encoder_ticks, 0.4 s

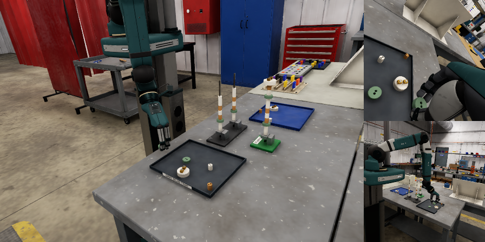R joints -57 59 116 -32 0, 314 425 96, 0 0 -100, 54 84 0, 21, tips 15 27 125, 22 63 125, 4 65 126. Torso joints 827. Base. Camera 772 908 473, -69 -59 -42, -62 78 -8
1395,2718,3365,1687,2052,21,15,27,125,22,63,125,4,65,126,827,0,0,2048

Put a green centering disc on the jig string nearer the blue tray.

1395,2583,3430,1758,2052,6,16,34,123,21,60,125,4,61,124,827,0,0,2048
